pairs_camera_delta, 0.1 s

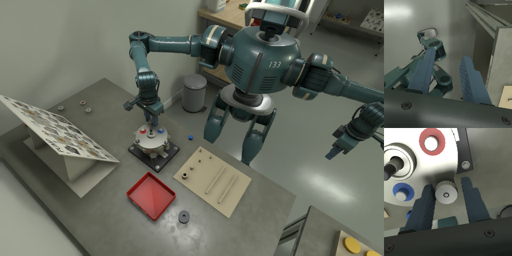R -171 -29 844, -7 64 77, -77 -52 36, 34. L 520 93 736, -6 62 78, -77 47 -44, 32. Base. Camera 777, 6 -63 -77

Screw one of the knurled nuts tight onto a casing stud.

R: position x=+0 y=+0 z=+0 rotation rx=+1.6 ry=-11.6 rz=-14.4 grip=-34 | L: position x=+0 y=+0 z=+0 | base forward=+0 left=+0 turn_left=+0.0
